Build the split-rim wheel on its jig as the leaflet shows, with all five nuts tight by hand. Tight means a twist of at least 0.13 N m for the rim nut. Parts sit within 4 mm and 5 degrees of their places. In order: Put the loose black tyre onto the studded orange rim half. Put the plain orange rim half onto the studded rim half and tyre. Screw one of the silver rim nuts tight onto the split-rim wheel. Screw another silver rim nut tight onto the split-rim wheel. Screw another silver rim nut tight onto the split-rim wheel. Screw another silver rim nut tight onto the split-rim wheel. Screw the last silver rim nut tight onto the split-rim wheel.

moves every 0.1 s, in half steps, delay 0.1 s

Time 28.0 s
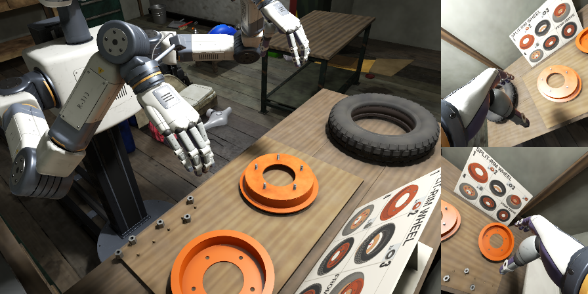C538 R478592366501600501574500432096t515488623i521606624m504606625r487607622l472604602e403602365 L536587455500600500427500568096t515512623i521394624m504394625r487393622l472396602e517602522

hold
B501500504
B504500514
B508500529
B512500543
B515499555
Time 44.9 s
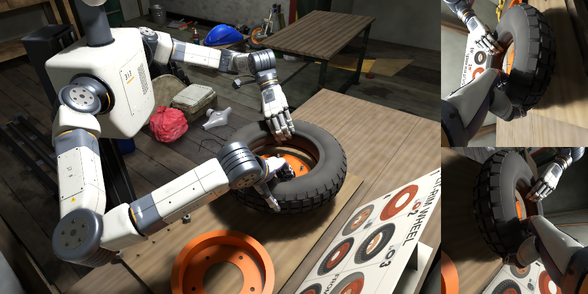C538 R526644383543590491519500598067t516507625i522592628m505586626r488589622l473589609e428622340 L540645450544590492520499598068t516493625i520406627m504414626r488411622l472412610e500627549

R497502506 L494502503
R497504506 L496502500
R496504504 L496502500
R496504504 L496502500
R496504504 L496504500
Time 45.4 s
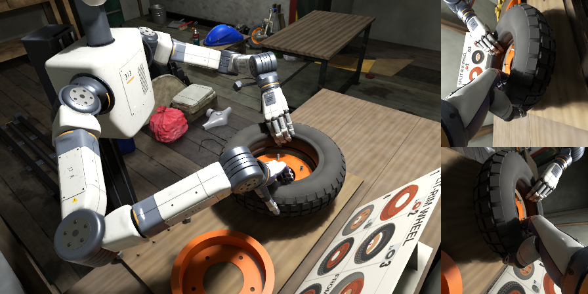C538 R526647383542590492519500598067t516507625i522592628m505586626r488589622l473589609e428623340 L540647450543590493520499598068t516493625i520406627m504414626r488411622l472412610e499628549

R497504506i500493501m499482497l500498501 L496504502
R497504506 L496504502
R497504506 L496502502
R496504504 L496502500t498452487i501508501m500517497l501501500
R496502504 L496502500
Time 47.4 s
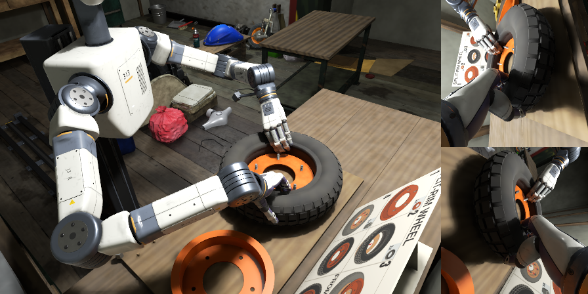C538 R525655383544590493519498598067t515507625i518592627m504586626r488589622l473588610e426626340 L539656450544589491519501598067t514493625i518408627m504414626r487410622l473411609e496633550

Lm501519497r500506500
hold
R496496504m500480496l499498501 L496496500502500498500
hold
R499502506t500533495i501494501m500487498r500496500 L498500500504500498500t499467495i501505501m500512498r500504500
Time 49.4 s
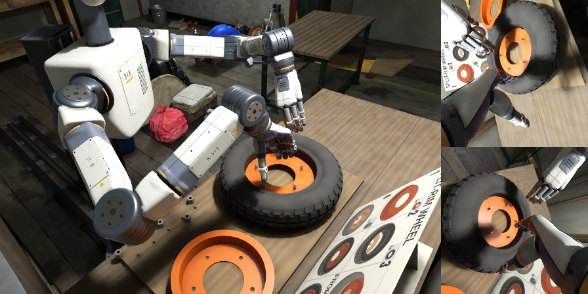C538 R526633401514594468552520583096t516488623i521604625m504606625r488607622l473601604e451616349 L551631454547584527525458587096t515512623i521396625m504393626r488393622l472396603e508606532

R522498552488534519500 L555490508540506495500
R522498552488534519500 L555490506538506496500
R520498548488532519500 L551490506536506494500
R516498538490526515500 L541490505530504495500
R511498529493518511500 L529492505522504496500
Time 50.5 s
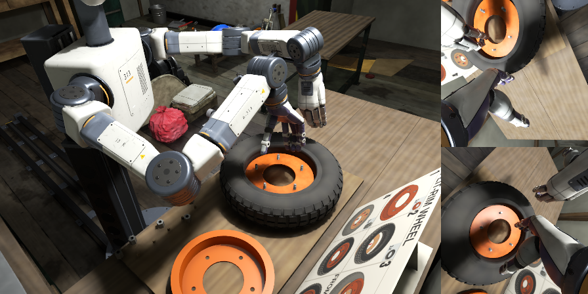C538 R531632414485590458569540560096t515488623i521604625m504606625r488607622l473601604e469611365 L566628458553568551527429565096t515512623i521396625m504393626r488393622l472396603e508594513

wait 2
B500500496
B500500487
B500500475
B500500462
B500500450
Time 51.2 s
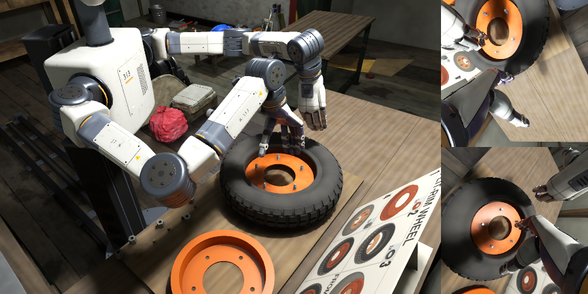C538 R528632409483590459571540558096t515488623i521604625m504606625r488607622l473602604e465611363 L566628452554568549529430565096t515512623i521396625m504393626r488393622l472396603e509594509

B500500440
B500500432
B500500426
B500500423
B500500420
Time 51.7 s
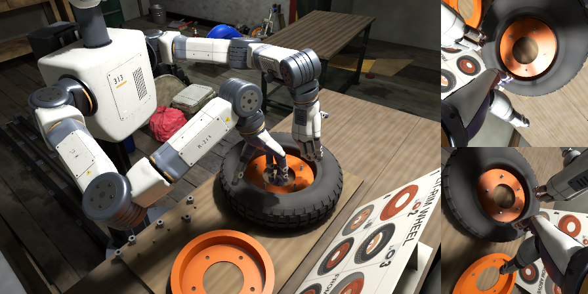C538 R508632378474590464583540538096t515488623i521604625m504606625r488607622l473602604e431611348 L555628410565568534544429555096t515512623i521396625m504393626r488393622l472396603e514594476

B500500421
B500500424
B500500429
B500500436
B500500446
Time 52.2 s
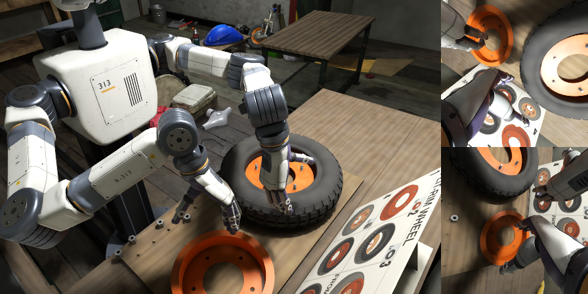C538 R480632353466590472590540516096t515488623i521604625m504606625r488607622l472602603e402611343 L533628372572568517557429542096t515512623i521396625m504393626r488393622l472396603e511594450

B500500456
B500500468
B500500480
hold
hold
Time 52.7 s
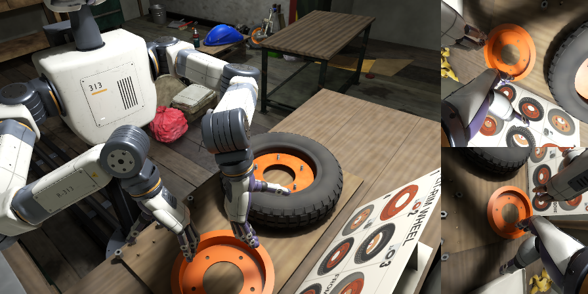C538 R461632342462590478592540503096t515488623i521604625m504606625r488607622l472602603e382611344 L516628353573568506562429533096t515512623i521396625m504393626r488393622l472396603e506594433

hold
hold
hold
hold
hold
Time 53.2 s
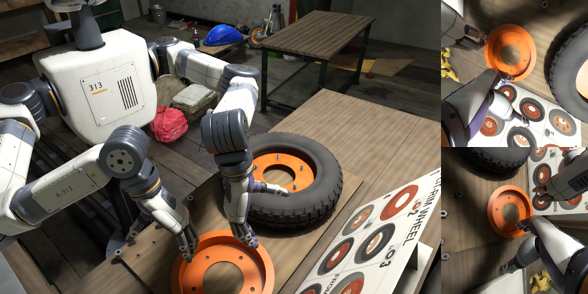C538 R461632342462590477592540503096t515488623i521604625m504606625r488607622l472603603e383611344 L517628353573568506562429534096t515512623i521396625m504393626r488393622l472396603e507594433

hold
hold
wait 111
R498528498 L500528498
R496556496 L500556496
R494576497 L500578496
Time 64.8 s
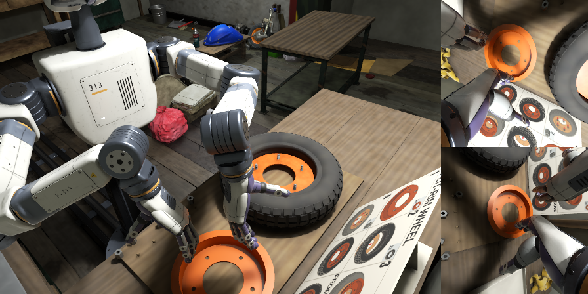C538 R461633342462590477592540503096t515488623i521604625m504606625r488607622l472603603e382611344 L517629353573568506562430534096t515512623i521396625m504393626r488393622l472396603e507594433

R494576497 L500580496
R494572499 L500574498
R496566500 L502564500
R496560500 L504560500
R496556498 L506556501
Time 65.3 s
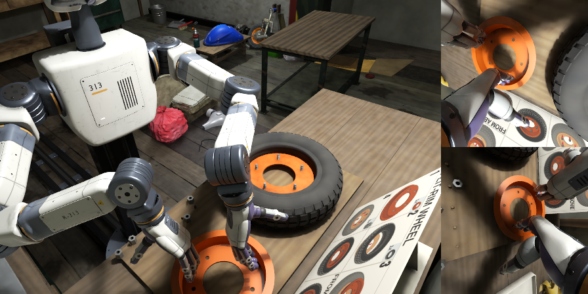C538 R460651342462590477592540503096t515488623i521604625m504606625r488607622l472603603e378620345 L517647353573568506562429534096t515512623i521396625m504393626r488393622l472396603e507604434

R490542497 L512542503
R481526496 L519526504
R475508497 L523510503
R473502497 L523502505
R473500497 L525500505
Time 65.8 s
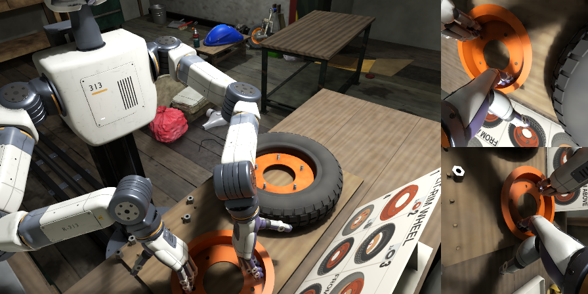C538 R456660341462590477592540503096t515488623i521605625m504606625r488607622l472603603e372625346 L521656353573568506562429534096t515512623i521396625m504393626r488393622l472396603e507609436

R473500495i501500500 L527500507
R477502495500502502500r499497500 L525500505
Ri501494502m500494501 L521502506m500505501r500503501
Ri500491503m499492501r499493502 Lm500507501
Ri500490504m499491502r499492502 Li500505502m500509501r500506502
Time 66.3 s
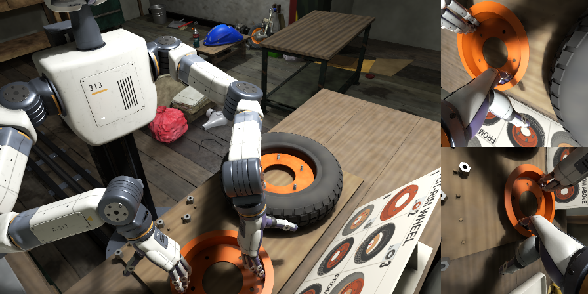C538 R453660341463590477592538503096t515487623i521612621m504612624r488612620l472603603e369625346 L522656353572570504565431533096t515512623i521390623m504388624r488389620l472396603e508609436

Ri500489504m499490502r499491503 Li500506502m500510502r499507502
R487502495i501489504m500490502r499491503 Li500507502m500511502r499508502
Ri501488504m500489502r499490503 Li500508503m500511503r499508503
Ri501487504m500488502r499489503 Li500509503m500512503r499509503
Ri501486504m500487502r499488503 Lm500513503
R487498495i500486505m500486502 L519498506i500510503r499509503
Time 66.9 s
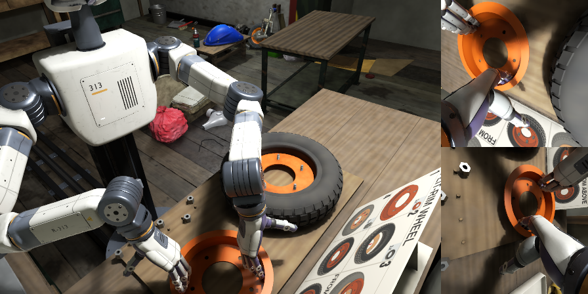C538 R453660341464590477592538504096t515488623i521610622m504610624r488610620l472603603e369625346 L522656353571570504565432533096t515512623i521391623m504390624r488390621l472396603e508609436

R487488495i500485505r499488503 L521488506m500514502r499510503
R487470495i500484505m500486502r499487503 L521470506i500510503
R487452493m500486502r499488503 L521450506i500511504m499515503r499511503
R485434494i500485504m500486502r499488503 L521432508m499516503e506456495
R485418494i500485504 L523416505i500512504r499511503
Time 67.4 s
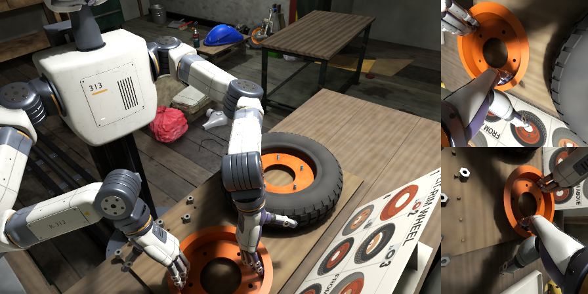C538 R454652341464590478592538504096t515488623i521607624m504607625r488607621l472603603e370621345 L521649353571570504566432532096t515512623i521392623m504390625r488391621l472396603e508605436

R485406494i500485504 L525404505m499517502r499512503
R485402494r499489503e515448488 L523400505501494492500i500512503
R488408501498502504500e517446490 L528406517501492492500i500512503m499518502r499512502
R502422516498498504500i500484504e521444492 L539422544501486492500i500512503
R518446534498492504500m499486501e528448495 L551446577501480492500
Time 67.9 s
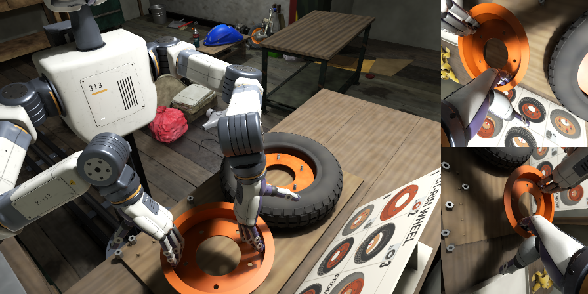C538 R454632341464591477593538505096t515488623i521607624m504607625r488607621l472603603e374612343 L521629354571570504566432532096t515512623i521393624m504392625r488393621l472396603e508595434

R534472550499488506500m499486502 L564470605501476492500i500512503m499517502
R543492560499484506500 L570488621501474492500m499518502
R545502561499484506500i500484504r499488503 L571498625503472492500
R545502559498484504500 L566500623503470492500i500513503r499510503
R543500558498484504500i500483504m500485501e531498509 L564498620503472492500i500514503e554490605
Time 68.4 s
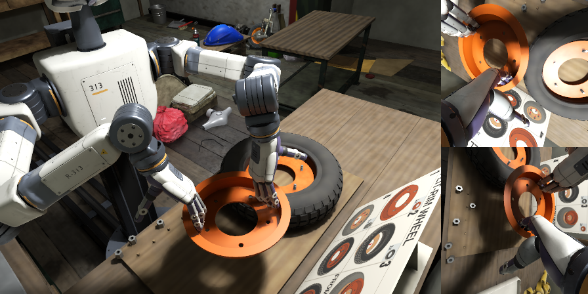C538 R468627357468590471590538520096t515488623i521607624m504607625r488607622l472603603e389606345 L532623380569570515560432542096t515512623i521394624m504392625r487393621l472396603e525596456

R545500559498484504500e559490520 L562498624503472492500i500515504m499519502e551482611
R549498559496484504500i500482504 L565498626503472492500e543488610
R551500561496484504500i500483504e536492516 L565500626503470494500e533486611
R551500559496484504500i500484504e562488529 L562500624503470494500e527484612
R549500557496484504500i500485504m500485502e560480529 L558498624503472492500e521490610
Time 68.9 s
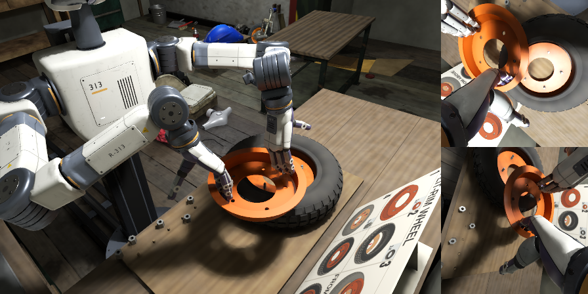C538 R481627372474591467586537534096t515488623i521607624m504607625r488607622l472603603e401604349 L541624405566571526553432551096t515512623i521394624m504393625r487393622l472396603e533594476

R550500555496484504500e556472530 L556498622505472491500m499519502e514500605
R550502555496484504500 L556498624505472493500r500509502e506500604
R553500556496486504500 L556500624505472493500m499519502
R548502553496488504500m500483501 L554504617505474493500m499520502
R539512540496490502500 L545514598505476491500
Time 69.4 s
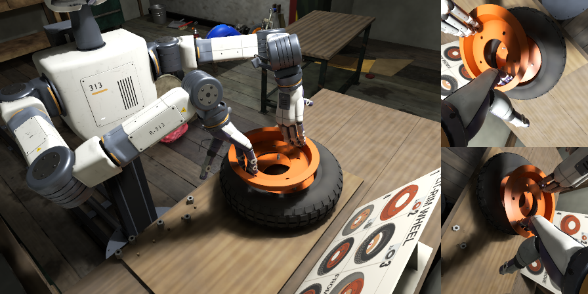C538 R497627389479590463579538548096t515488623i521608623m504608625r488608622l472603603e417599359 L550624432560571537543432559096t515512623i521394624m504393625r488394622l472396603e535593501

R522522520496494502500r499487502 L536522570505482491500
R506532499 L525530545
R495532489 L519530528505490493500
R490526483r499487503 L516524518
R488516483m500483501 L518516518
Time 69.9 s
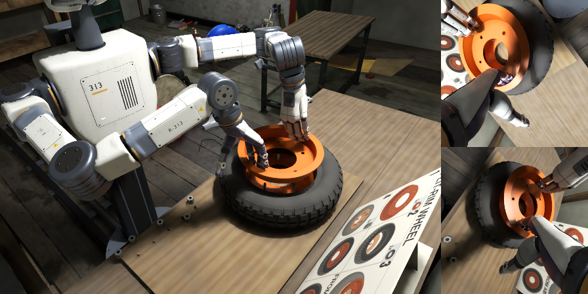C538 R503633395482591462576538553096t515488623i521607624m504607625r488607621l472603603e424602365 L553630442558571541539432562096t515512623i521394624m504393625r488394622l472396603e534596513

R488508483 Lr499508502
Rm500482502 L516502518m499521502
hold
Li501514503
Rr499486503
hold
Lr500508502
Rm501481501
hold
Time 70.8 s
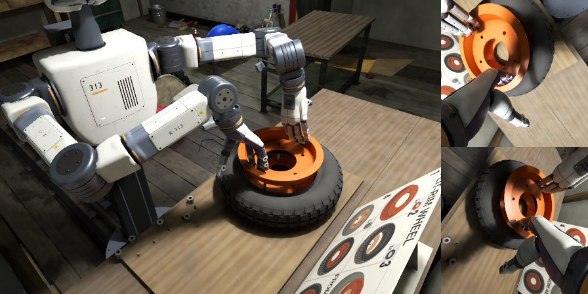C538 R503634395482591462576537553096t515488623i521607624m504607625r488607621l472603603e423603365 L553631442558571540539432562096t515512623i521395624m504393625r488394622l472396603e534596514

Lm499522502
Lr499507502
Rm500481502
hold
hold
Rr498486503
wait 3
Li500514503m499523502
Rm500480502
Rm500480501r499486503
Li500514504
Lm498523502r499507501
hold
Rr499487503
Lm499524502r499507502
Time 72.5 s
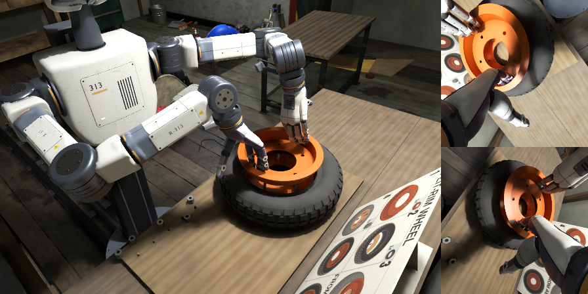C538 R503634396482591462576537553096t515488623i521607624m504606625r487607622l472603603e423603365 L553631442558571540539433562096t515512623i521394624m504393625r487393621l472396603e534596514

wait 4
Lm499525501
hold
Lr500507502
hold
Rm501480501 Lr500506502
hold
hold
Rr499488503 Lm499526501
hold
hold
hold
R492502481494504505500 L518506518
R494506481493504505500 L518512520505490493500
R494514483 L518518520
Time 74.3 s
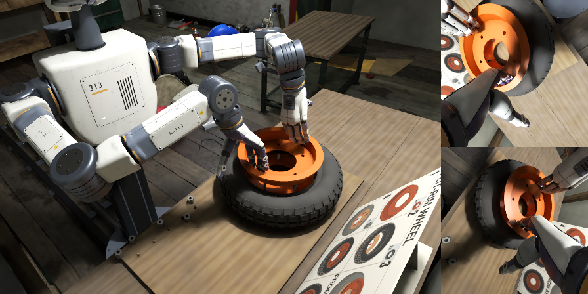C538 R503635395482590461575538553096t515488623i521607624m504606625r488607622l472603603e424603365 L553632442557571541539433563096t515512623i521394624m504393625r487393622l472396603e534597514

R490520483494504505500 L518520520
R488524483 L516524518m499526501
R488526481r499488502 L516524516505494491500
R488522481 L516520516
R488514481i499485503m500481501 L518512518m499526501
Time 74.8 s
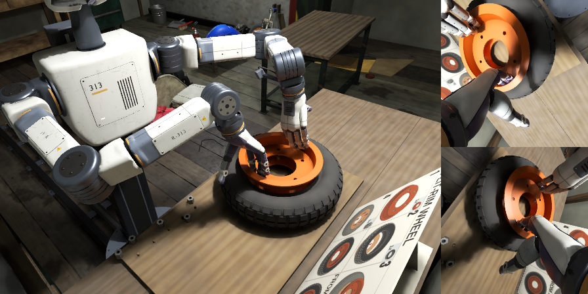C538 R504640395482590460575539554096t515488623i521607624m504606625r488606622l472603603e424605366 L553637442557571540539433563096t515512623i521395624m504393625r487394622l472396603e534598515

L518506518r500505502
R488502483
Ri499485504
L516500518
Rr499489502 Lr499505501
Ri500485504
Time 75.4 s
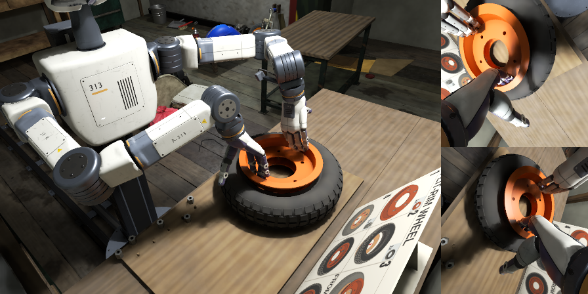C538 R504641396482590460575539554096t516488623i521607624m504606625r487606622l472603603e424606366 L554638442557571540539433563096t515512623i521395624m504393625r488393622l472396603e534598515

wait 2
Lr500505501
Rr499490503
hold
Lm499526501
Lr499504501
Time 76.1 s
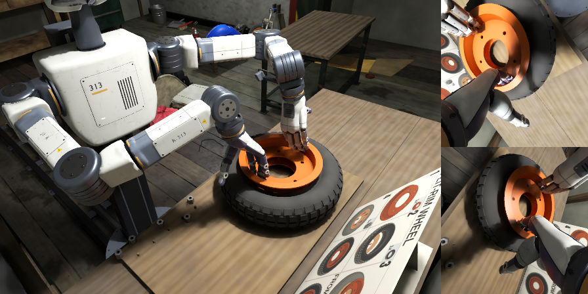C538 R503641396482590460575539554096t516488623i521607624m504606625r487607622l472603603e424606366 L554638442557571540539433563096t515512623i521395624m504393625r488394622l472396603e534598515

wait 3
Rr499490502 Lr500504501
hold
Lm499527501
hold
R488500481
R488502479494506503500 L516500516505492491500
R488506479 L516502516
R490510481 L516508518r500503501
R490512481m500481502 L516512518
R488514481 L516514518
R488514481 L516512518r499503501
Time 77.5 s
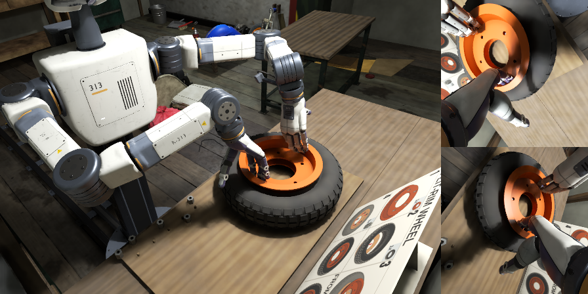C538 R504643395482590460575538553096t516488623i521607624m504607625r487607622l472603603e423607366 L553640442557571540538433564096t515512623i521395624m504393625r488393622l472396603e534599515

R488514481496506502500 L516512518
R488512481 L516510518
Rr499490502
hold
hold
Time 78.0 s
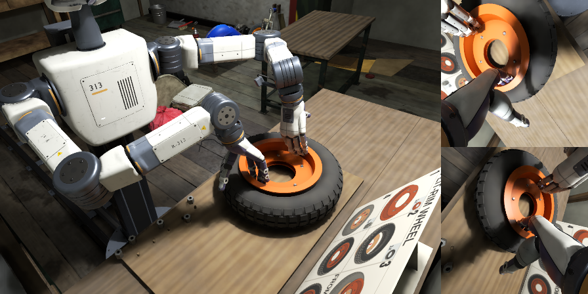C538 R504645395483590460576538554096t516488623i521607624m504607625r488607622l472603603e423608365 L553642442557571540538433564096t515512623i521395624m504394625r487394621l472396603e533600516

Rm501480501
hold
Lr500503500
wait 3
Rm500480501
Li500514503r500502501
hold
hold
R488508483 L518506518r500502501
R488516483 L518514516
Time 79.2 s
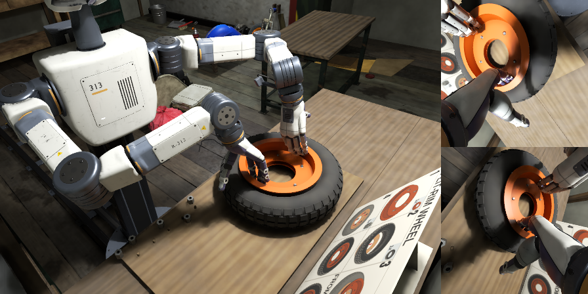C538 R503645395483590460576538554096t516488623i521607624m504607625r488607622l472603603e423608365 L553642442557571540538433564096t515512623i521395624m504394625r487393621l472396603e533600516

R492518485 L514516513
R497514488 L507512509
R504506496e509486505 L500504502m499526500
R508496503e513472507 L496496496
R511478507m500485500e517456508 L493478493r500499500
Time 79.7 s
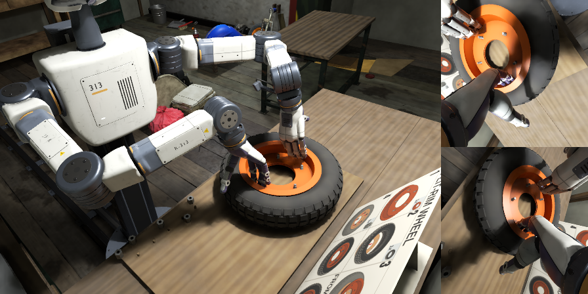C538 R505648396482590460576539553096t516488623i521602625m504601626r487602623l472603603e423609366 L552645441558571541537432563096t515512623i521400626m504399626r488395622l472396603e534601515

R511458507m500489500r500497500e515444506 L491460493m499517500e504484481
R501434506500502500500i500497500m500496500r500502500e506424497 L494434499i500500501m499508500r500498499
R485422506504500500500i500501499m500502500r501507499e488420485 L497416510i500491498m500499500e503484492
R449434508515496494500i500508498m500512499r501508499e455452457 L493410531i500488497m501482500e498472516
R413460510527492489500i500511498m500513499e419502429 L490416551i500490497m501481499
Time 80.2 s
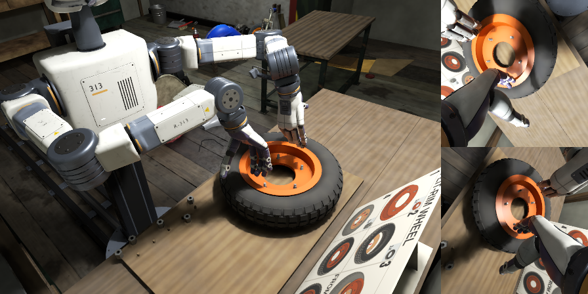C538 R504635398482590461576538553092t515487623i521595626m504594626r487603623l472603603e425595366 L551631441558569543535431563091t515512623i521402626m503411626r487393621l472396603e534598511

R388482509535492486500i500509498m500509499r500502499e392542418 L488432558
R380490510537490486500m500505500e385564427 L488450550m500494499
R384490509537490488500m500502500e385568441 L495472529
R388492511535490490500
R406492509531492490500 L502498500
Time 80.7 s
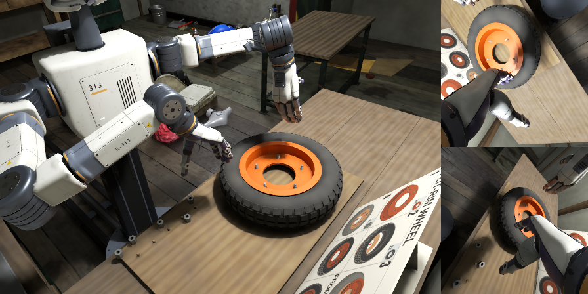C538 R476630402496599489574510567096t516488623i521603625m504606625r488606622l472603603e395605347 L549618452558568543534431563096t515512623i521395624m504394625r487393621l472396603e532593520

R426498508523494493500
R460498505514498496500
R484500504
R500500502502500502500
hold
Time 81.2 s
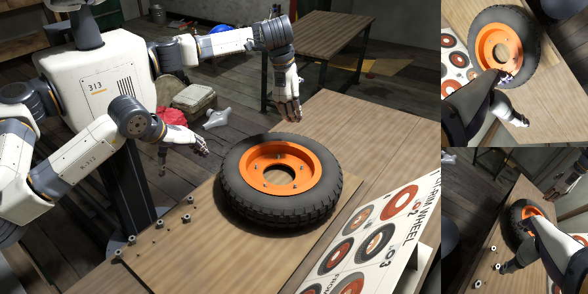C538 R466630403500600500572500569096t515488623i521603625m504606625r488606622l472603603e385610344 L549618452558568544534430563096t515512623i521395624m504394625r487393621l472396603e533593520

hold
hold
hold
Rm500498500
Ri498502499m500481499r500491502l500499501
Ri496502499m500456486r500458494l502477507
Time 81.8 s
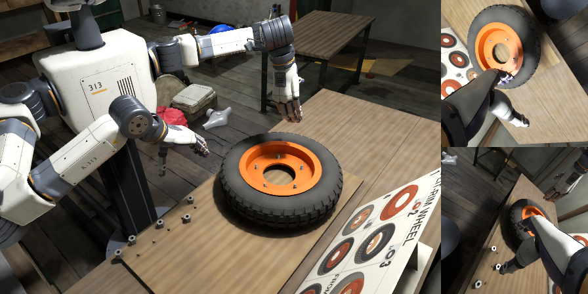C538 R466630403499600501572500569096t515488623i521604625m504604625r488606622l472603603e385610344 L549618452558568544534430563096t515512623i521395624m504394625r487393621l472396603e533593520

Ri495502499m501446462r502437467l506447496
Rm502460457r503450447l507440467
Rm502484470l504463454
Rl502490466
Rm500499494l500502487
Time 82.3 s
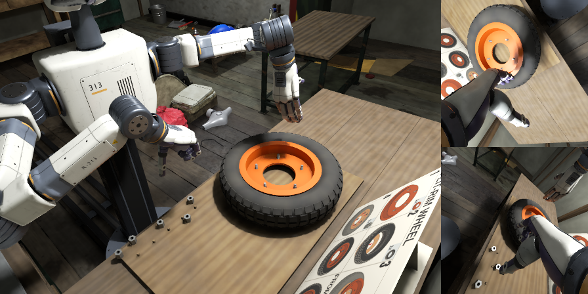C538 R466630403499600501572500569072t515487623i515605624m506544582r490540574l479538575e385610344 L549618452558568544534430563096t515512623i521395624m504394625r487393621l472396603e533593520

Rm500500495r500501495l501500495
Rl500501497
Rl500500498
hold
hold
hold
